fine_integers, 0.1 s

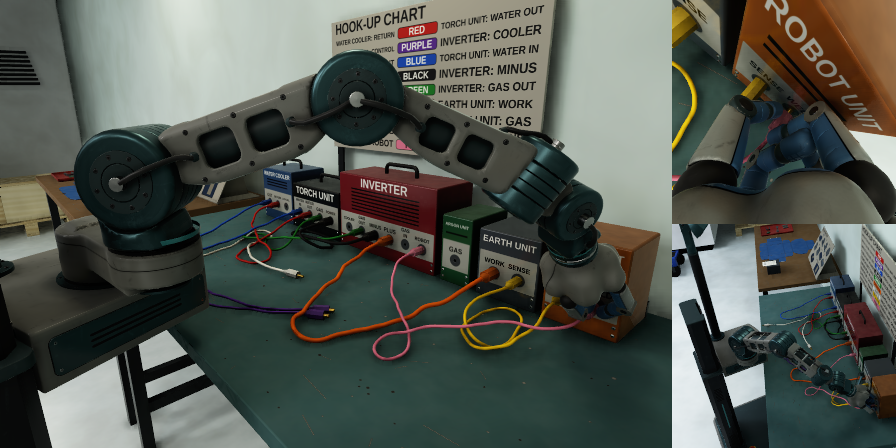R 463 -632 59, 62 -20 -76, -31 -95 -1, 11, tips 0 -15 157, -13 0 129, 0 15 156, 23 0 97. Base. Camera -283 -629 391, 81 52 -28, 53 -84 -2
46312,-63220,5855,28202,-4531,10370,1143,0,-1499,15731,-1325,0,12869,0,1544,15603,2330,0,9678,0,0,0

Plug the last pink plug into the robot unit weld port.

46628,-63367,5782,27829,-4448,11055,0,0,-999,15731,-1303,0,12914,0,648,15149,2396,0,9868,5,0,3
